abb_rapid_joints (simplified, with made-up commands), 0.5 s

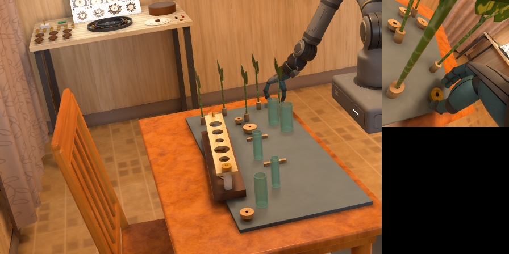R joints -82 -50 -143 126 2 -17 -41, 308 -307 43, 6 7 -100, 78 -63 0, 39, tips 13 13 105, 18 64 105, 4 65 105. Torso joints 578. Base. Camera 752 1483 845, -6 -90 -43, -99 12 -11
MoveAbsJ [-82.0,-50.4,-143.5,125.7,2.2,-17.5,-41.3], v10, fine, tool0;
g_MoveTo 38.6;
Set_thumb [12.9,13.3,104.7];
Set_index [17.7,64.4,105.3];
Set_middle [3.7,64.6,105.5];
Set_torso [577.8];
Set_base [0.0,0.0,0.0];

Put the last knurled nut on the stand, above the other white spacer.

MoveAbsJ [-81.6,-52.4,-143.7,123.5,-3.3,-14.0,-45.2], v20, fine, tool0;
Set_thumb [12.8,13.9,104.7];
Set_index [17.8,64.3,105.3];
Set_middle [3.7,65.4,105.5];
Set_base [0.2,0.1,0.0];
